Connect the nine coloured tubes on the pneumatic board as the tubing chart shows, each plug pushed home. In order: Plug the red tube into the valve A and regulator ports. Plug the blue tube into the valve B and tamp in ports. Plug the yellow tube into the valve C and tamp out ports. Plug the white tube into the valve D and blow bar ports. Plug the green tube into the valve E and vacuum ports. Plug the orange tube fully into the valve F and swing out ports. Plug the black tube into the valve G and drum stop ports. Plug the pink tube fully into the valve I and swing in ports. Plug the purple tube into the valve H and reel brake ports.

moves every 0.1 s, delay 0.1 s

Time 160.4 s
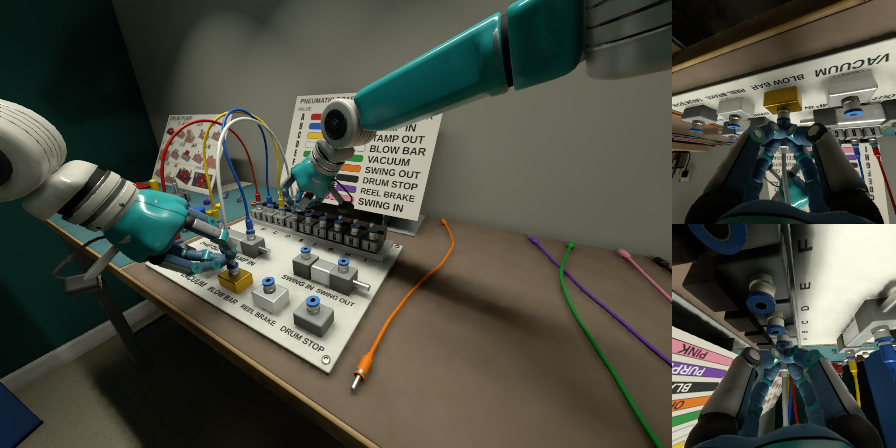C525 R477543366449576541414454478006t500494622i503500621m500513621r486500621e553480295 L457546318548576544413546517006t500506622i504500622m500486621r487500622e373515253 E500525

R501506499t500518488i477500482m500478485r522500485 L499506499t500483488i476500481m500523485r523500485
R502509498t500526479i467500467m500468473r533500473 L499510499t500475479i467500466m500533472r533500472
R502512498t500528476i465500462m500465468r536500468 L499513498t500473477i464500462m500536468r536500468
R502514499 L499515498t500473476i465500462m500536468r536500467
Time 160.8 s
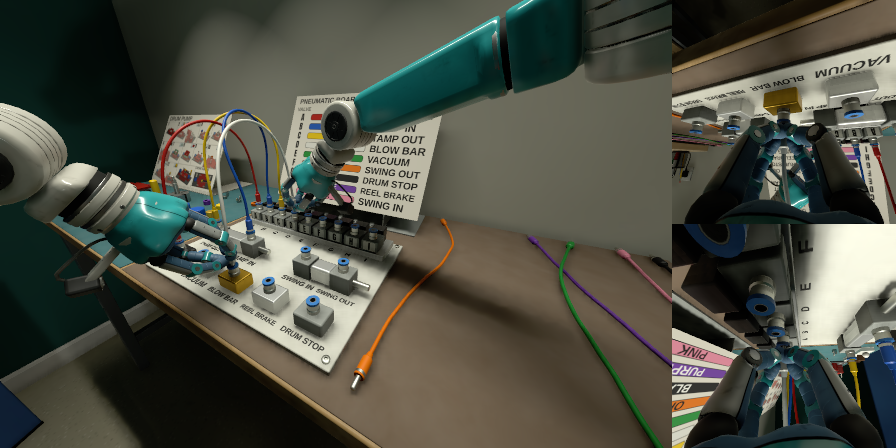C525 R477544366449575541414454478005t500494622i502500621m500513621r486500621e553481296 L457547319549575544413546518005t500505622i504500621m500487621r487500621e373516253 E500525

R502516499m500465468 L498515499i465500462
R502515499 L498515499
R502514499 L499516500
R501514500i467500464
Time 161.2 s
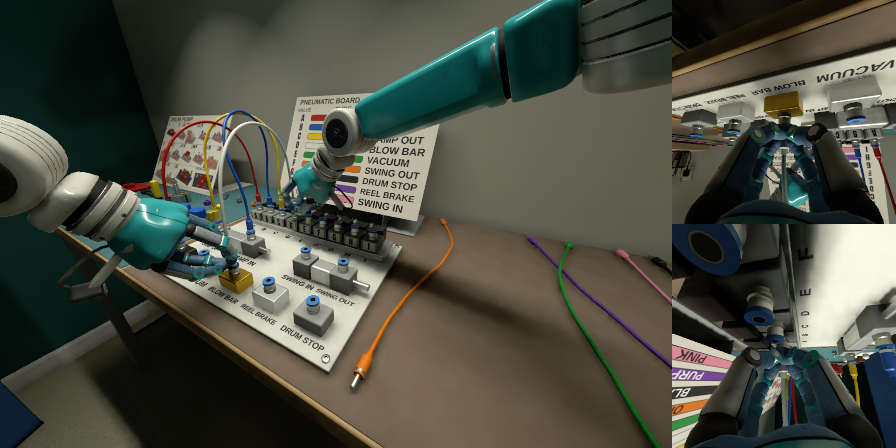C525 R477545366448575542414453478005t500494622i502500620m500512621r486500621e553482296 L457548319549574545413547518005t500505622i503500621m500487621r486500622e373517252 E500525

R501515500 Li466500463m500535468
hold
Rr537500467 L498516500
R502513499 L498515500
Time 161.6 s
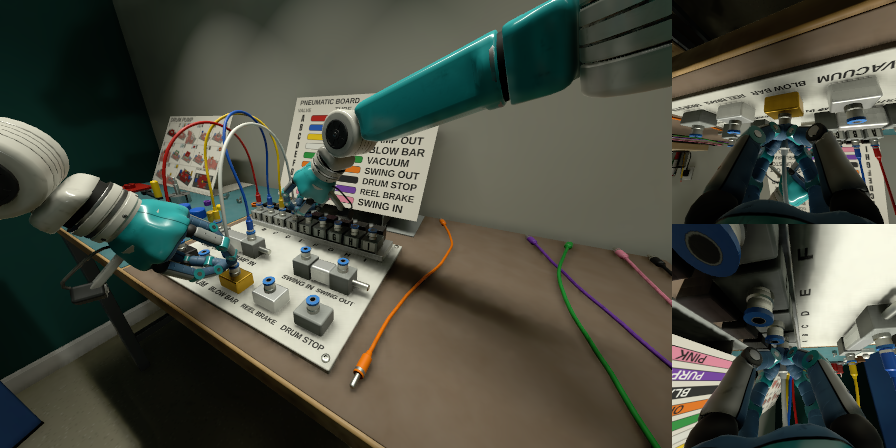C525 R477545366448575542414453478005t500494622i501500620m500512621r485500622e553483296 L457548319549574545413547518005t500505622i502500620m500487621r486500622e373517252 E500525

R501507500 L499509500
R501501500 L499503501
R501500500 L499502500
L499502500
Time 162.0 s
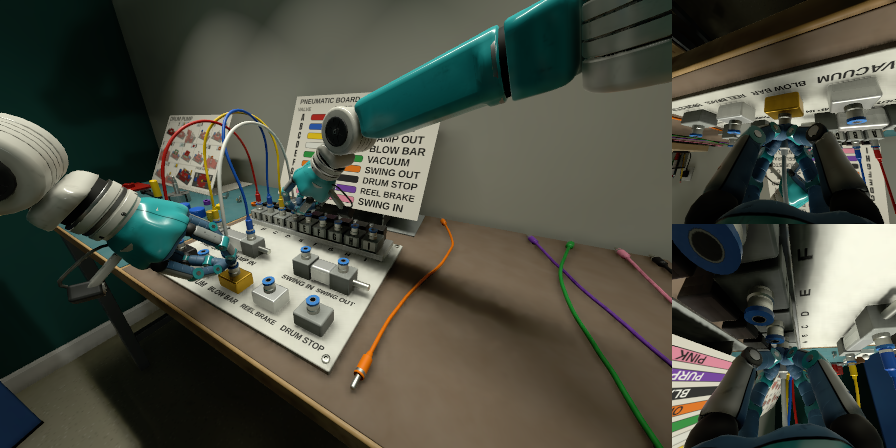C525 R477545365449576541414454478005t500494622i501500620m500512621r486500622e553481295 L457548318549576544413546517005t500505622i502500620m500487621r486500622e373516252 E500525

Lr537500466
L499502500
hold
Rt500525479i470500469m500468472r534500471 L500501500t500476480i469500469m500532472r534500471
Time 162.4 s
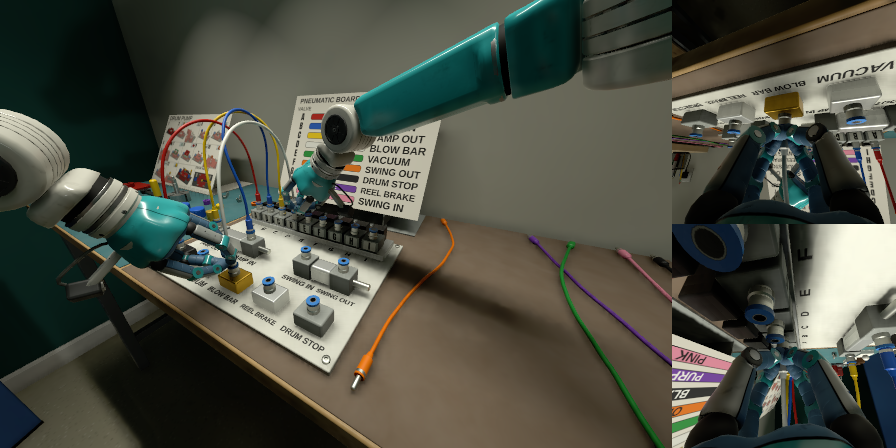C525 R477545365449576540414454479005t500494622i501500620m500512621r486500622e553481295 L457548318549576543413546517005t500505622i502500620m500487621r486500622e373516253 E500525

R500500500t500510491i487500488m500482488r520500487 L500500500t500491491i486500487m500519487r520500486
R500499500t500491500i511500501m500502500r500500499 L500498500t500510500i510500500m500498499r500500499
R501497499t500484501i521500503m500510502r492500501 L499497500t500516502i520500503m500490502r491500502
Rm500512502r491500502 L499496499m500489502r490500502
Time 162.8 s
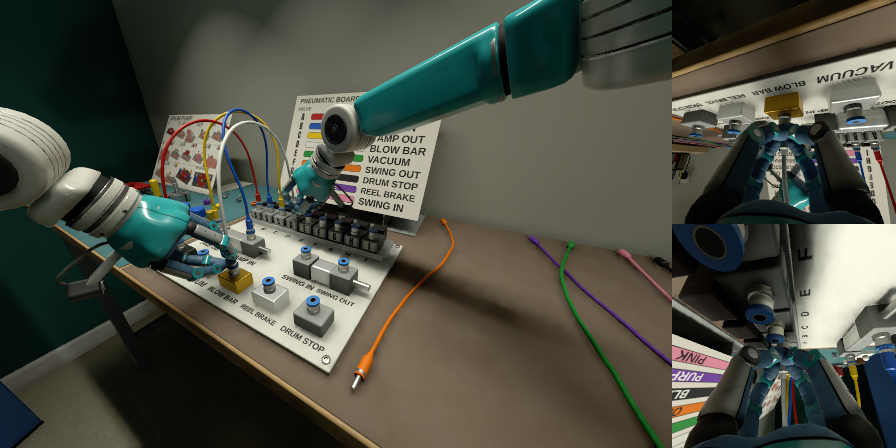C525 R477545365450577540414454479010t500490621i505500619m500513621r485500621e553481295 L457548318548577543413546517010t500510621i505500619m500486621r486500621e373515253 E500525

R501496499m500512502r490500502 L499496499m500489503r489500502
R501497498t500495501m500506501r495500501 L499497499m500494501r495500501
Rt500496501m500501500r499500500 Lm500499500r499500500
hold
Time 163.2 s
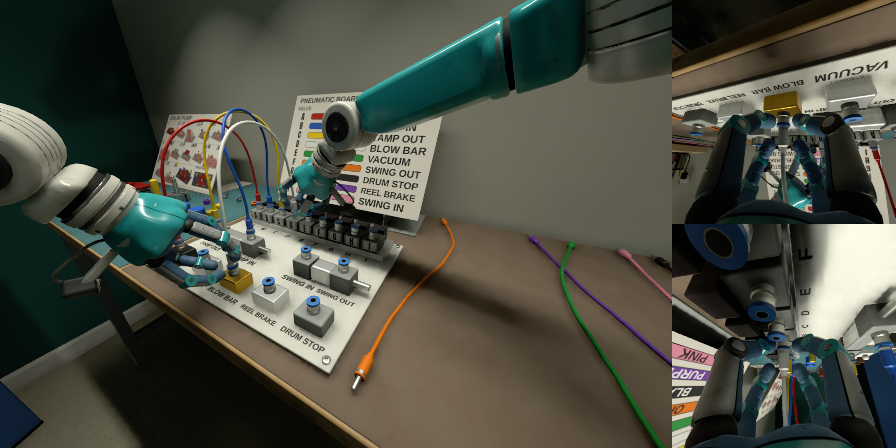C525 R478544365450577540414454479032t500479623i522500623m500524623r476500623e554480295 L457547318548577543413546516033t500522624i522500623m500476623r476500623e373515253 E500525

Rt500497501m500498500
Rr501500500 Lm500501500r501500500
R501497498m500499500 L499496498
R504493496 L497493496
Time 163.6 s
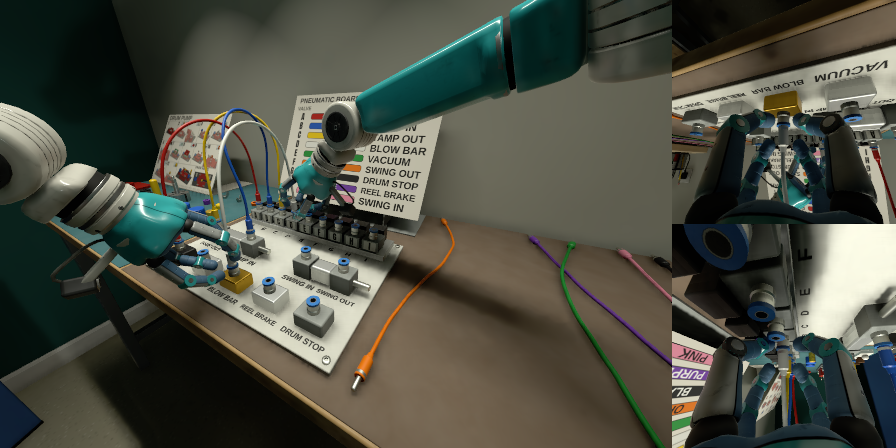C525 R478544365450577540414455479032t500477623i522500623m500523623r477500623e554480295 L457547318548577543413546516032t500522624i522500623m500477623r477500623e373515253 E500525

R507488493499501500500 L494488493500501500500
R511484490498502499500e512476504 L491481491500503501500
R514481488496503497500t500501499 L489473490499505503500
R517480485493505494500 L490466490499508504500
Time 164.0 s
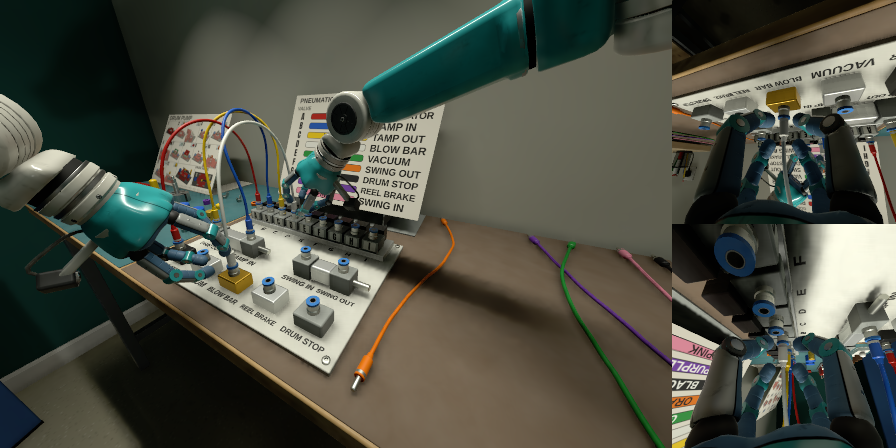C525 R481540362452578540413455481034t500476624i522500623m500523623r477500623e560471297 L453541315548577541412545519032t500522624i522500623m500477623r477500623e368509252 E500525

R519479481490506493500 L494464491498512506500e494474510
R521479476489507492500t500501500 L499465494498514507500
R523480472488508491500 L504468496498515507500
R524479469487509491500 L508471497498515507500
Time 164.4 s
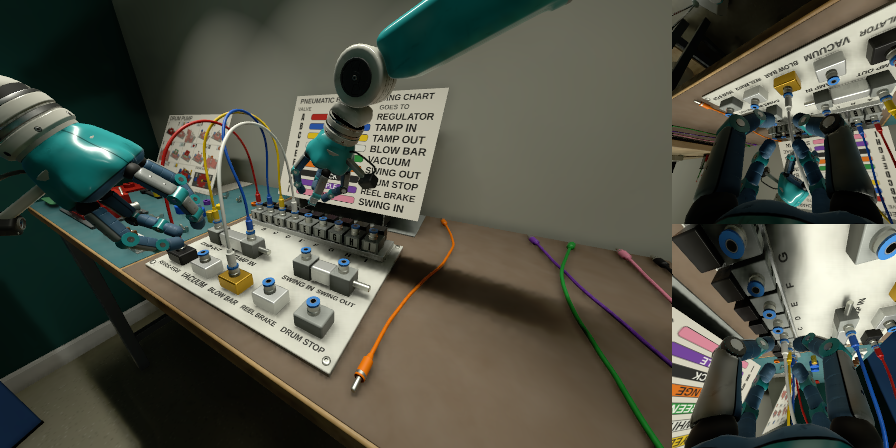C525 R491532353464588532407464496032t500477623i522500623m500523623r477500623e565458296 L452527312548582531414537534032t500522624i522500623m500477623r477500623e368498258 E500525

R524479468487509491500 L511473498497515508500
R525479466488508491500e511471492 L513473498497516508500
R525479466488508491500e510472491 L513473498498516507500
R526479467487508491500 L512473498498515507500
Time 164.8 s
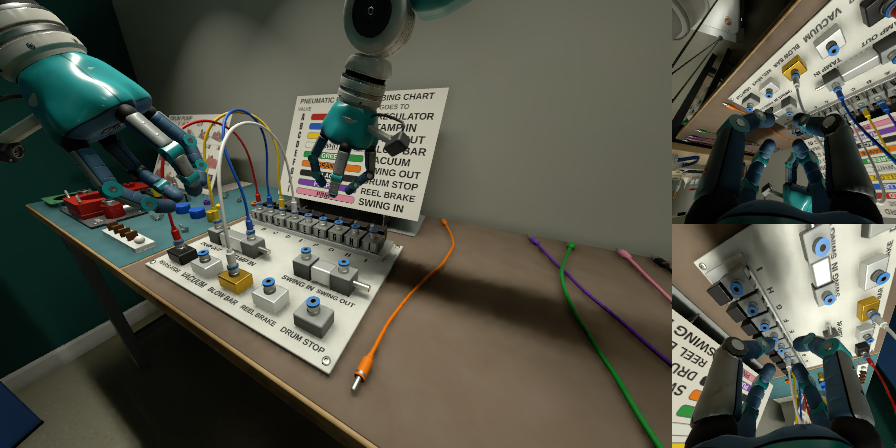C525 R502524339480596519404477514032t500478623i522500623m500523623r477500623e571445292 L456516311543589516420530552032t500522624i522500623m500477623r477500623e374490269 E500525

R525479467487508491500 L511473498498515508500
R525479467487508491500 L512474498498515508500
R524480468488508491500 L511474498498515507500
R523481470489508491500e508483491 L510475498498514507500
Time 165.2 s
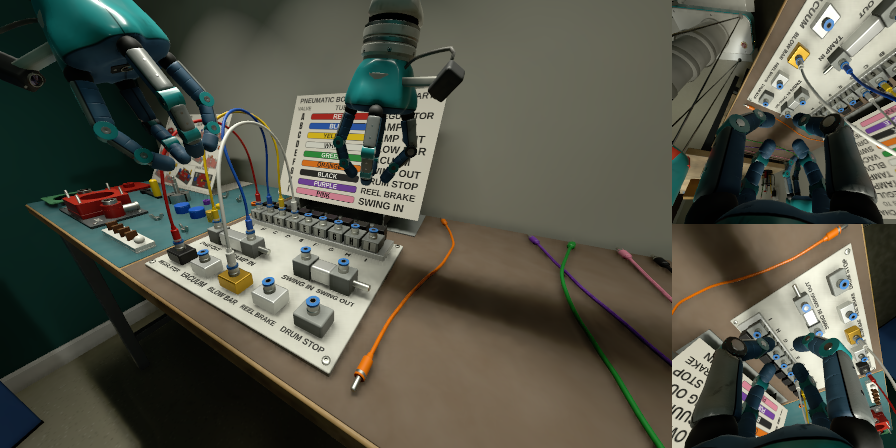C525 R513515325495600502404494529032t500478623i522500623m500523623r477500623e576437289 L461505310535593504431523568032t500522624i522500623m500477623r477500623e383482279 E500525

R520484475490506493500e506486492 L509479498498512506500
R514488481493504495500e505492495 L507484498499508504500
R508492489496503497500 L504490498499505502500
R503495495 L501495499500502501500
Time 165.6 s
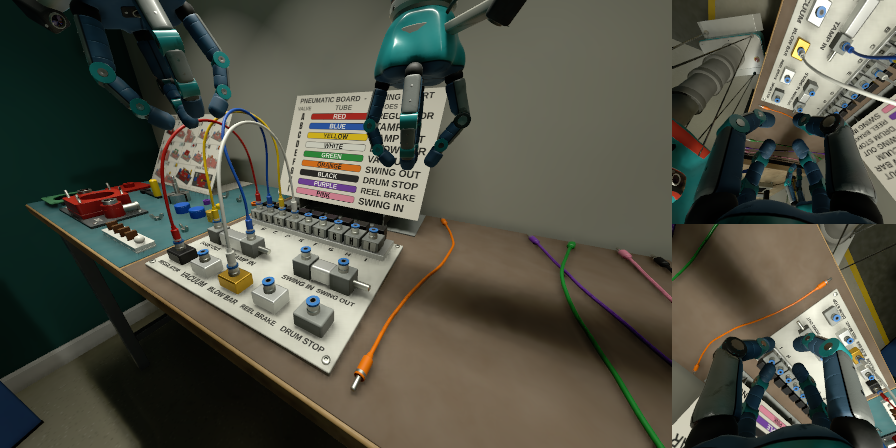C525 R521510315504599490407507537032t500478623i522500623m500523623r477500623e579433286 L464497309528596497441520578032t500522624i522500623m500477623r477500623e390477284 E500525

R500498498499500499500
hold
R500498500500500500500
B500500498
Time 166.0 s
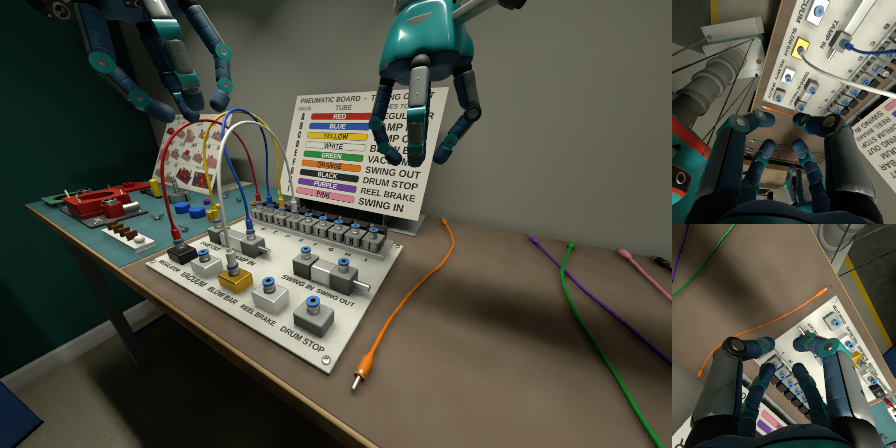C525 R522509314505599489408509537032t500478623i522500623m500523623r477500623e579433286 L465497309528596497441520579032t500522624i522500623m500477623r477500623e390477284 E500525

R500498499 B501500491
B501500480
B501500469
B502499460
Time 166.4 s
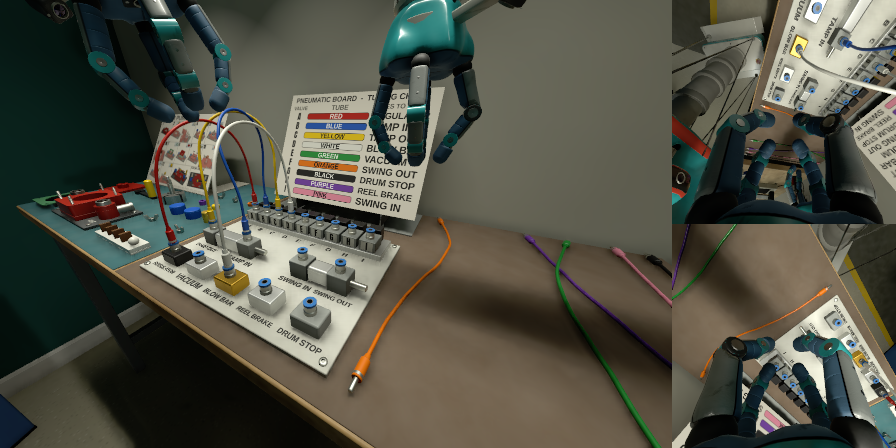C525 R522509314505599489408509537032t500478623i522500623m500523623r477500623e580433285 L464497309528596497441520578032t500522624i522500623m500477623r477500623e391476285 E500525

R501499499 L501499499 B503497453
B503496446
L501499501 B503494440
R501498499 L501498499 B504492435
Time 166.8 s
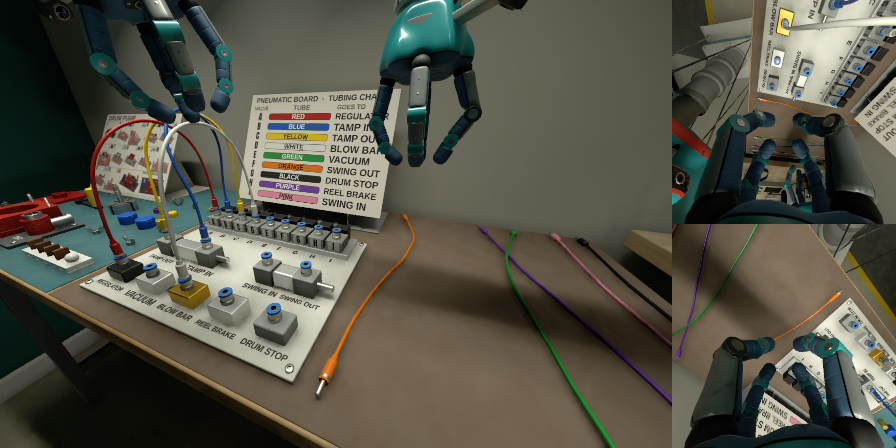C525 R522510314505599489408509537032t500478623i522500623m500523623r477500623e581433284 L465497309528596497441520578032t500522624i522500623m500477623r477500623e392477287 E500525

B504489433
B504487433
B504485431
B503482432
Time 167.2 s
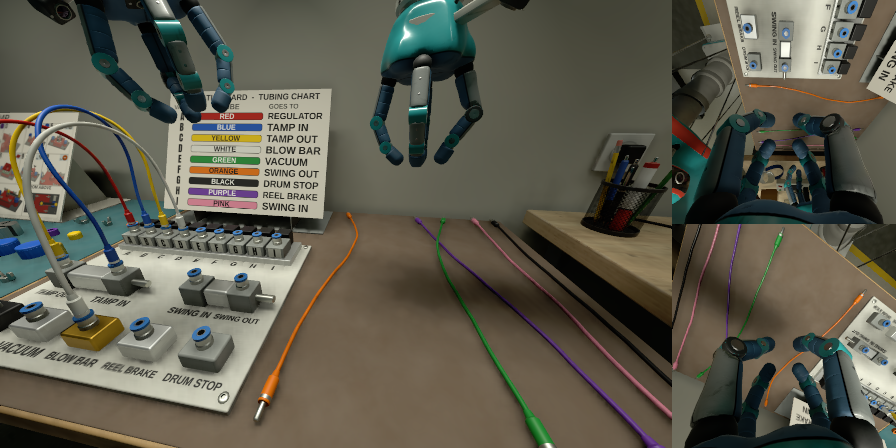C525 R522509314505599489408509537032t500478623i522500623m500523623r477500623e581433284 L465497309528596497441520578032t500522624i522500623m500477623r477500623e392477288 E500525

B502479434
B502476436
R500498499 B502473437
B502470442
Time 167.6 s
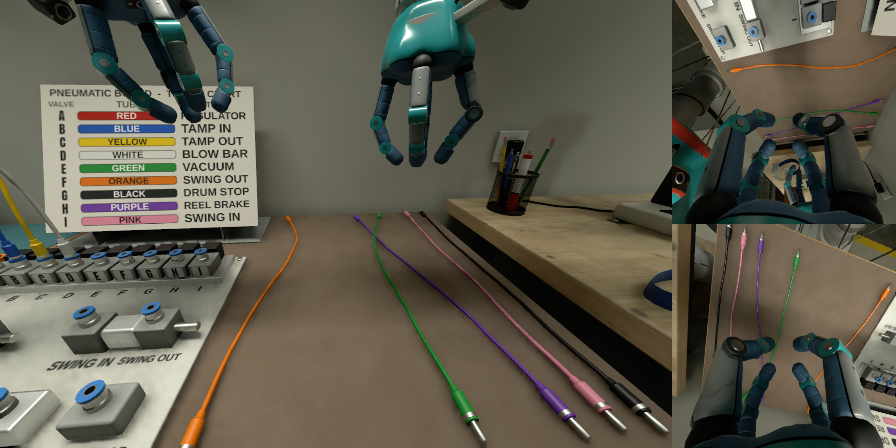C525 R522509314505599489408509537032t500478623i522500623m500523623r477500623e581433285 L465497309528596497441520579032t500522624i522500623m500477623r477500623e392477288 E500525

B503467447
B504465449
B505462457
R500499500 B506460463
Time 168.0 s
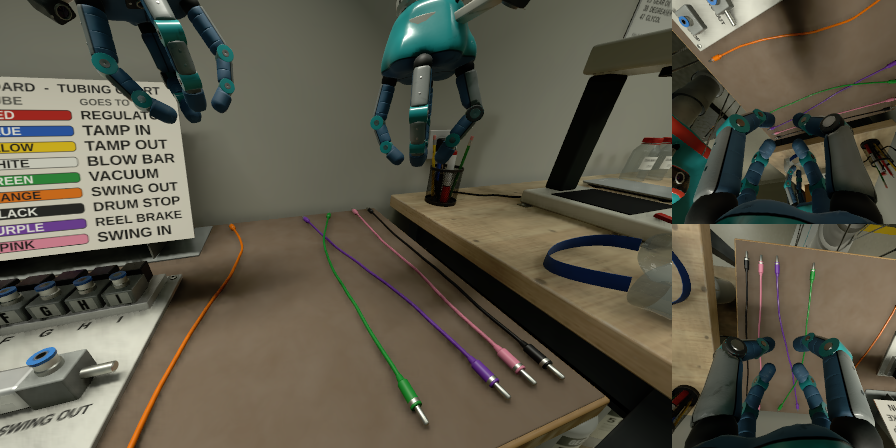C525 R522509314505599489408508537032t500478623i522500623m500523623r477500623e580433285 L465497309528596497441520578032t500522624i522500623m500477623r477500623e391477287 E500525

B507459469
B507457485
B506456500
B505455506
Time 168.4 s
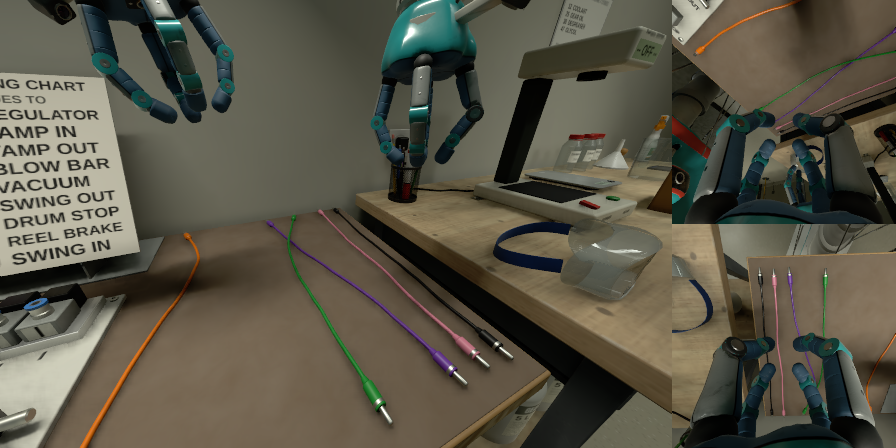C526 R522510314504599489408508537032t500478623i522500623m500523623r477500623e579433286 L465497309528596496441520578032t500522624i522500623m500477623r477500623e390476284 E500525

R499497497 L499497496
hold
hold
hold
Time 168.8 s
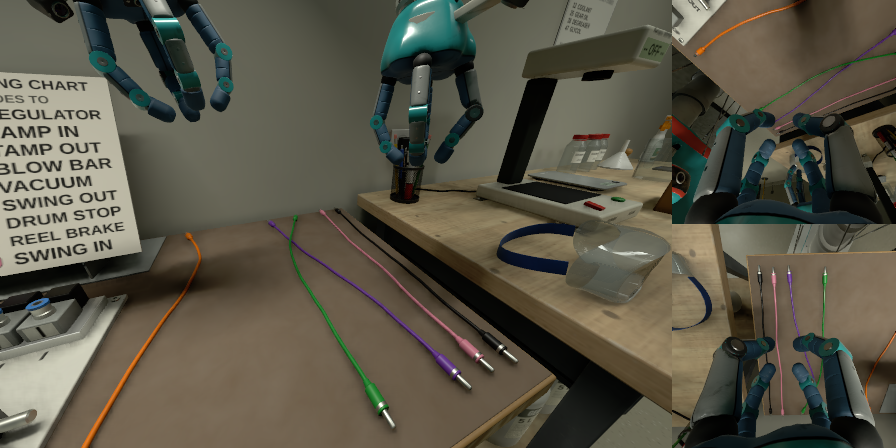C525 R522509314505599489408509537032t500478623i522500623m500523623r477500623e579433286 L465497309528596497441520578032t500522624i522500623m500477623r477500623e390476284 E500525

hold
hold
hold
hold
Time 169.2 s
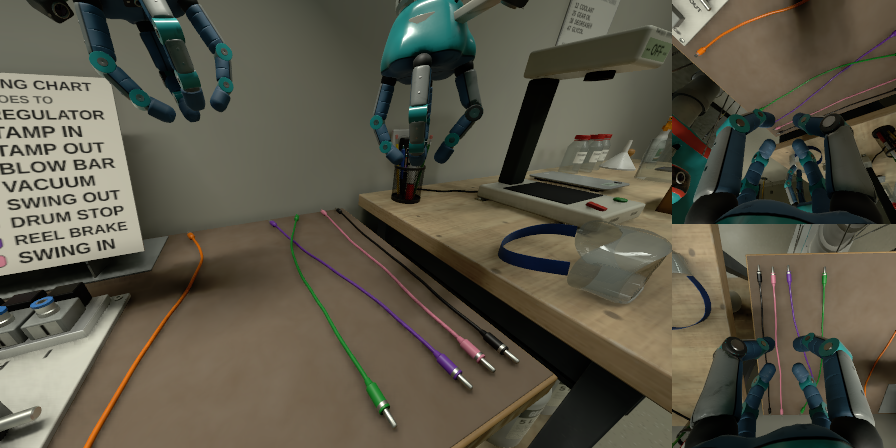C525 R522509315505599489408509537032t500478623i522500623m500523623r477500623e579433286 L465497309528596497441520578032t500522624i522500623m500477623r477500623e390477284 E500525

hold
R498503495498500499500 L501501504501501502500 B500500500
R496509491495499498500 L502506510502503505500e507492504
R496515485492499496500 L505510517503505508500e512487507
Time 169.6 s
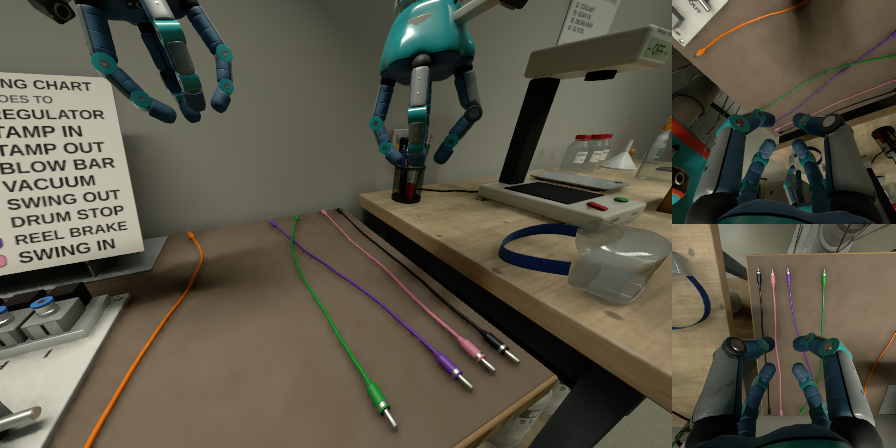C525 R522511313506599486408511537032t500478623i522500623m500523623r477500623e578434287 L465498311526597497442518579032t500522624i522500623m500477623r477500623e392475285 E500525

R490520480488498495500 L501512525504506511500e517490509
R488525478486498493500 L500516530504507512500e520490510
R490525475486498493500 L504516531505508513500e524485510
R493526473486498493500 L506517531505508514500e529489511
